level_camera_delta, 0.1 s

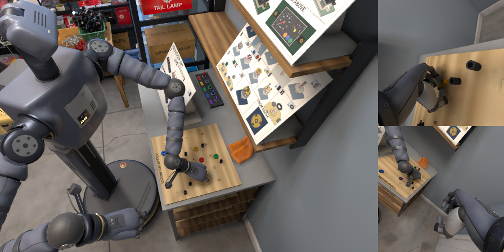R -178 731 163, 0 100 0, 93 0 37, 11, tips 17 28 107, 17 66 108, 6 43 74, -10 40 66, -21 39 60. L 44 1074 469, 17 92 36, -91 0 42, 8, tips 17 -30 106, 18 -63 107, 6 -43 74, -10 -40 65, -22 -40 59. Base. Camera 1082, -1 81 58, 100 1 0

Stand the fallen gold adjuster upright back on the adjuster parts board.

R500500501500500500501t500500500i500500500m500500499r500500500l500500499 L499501499481500509501t500500501i500500500m500500500r500500501l501500499 B500500500
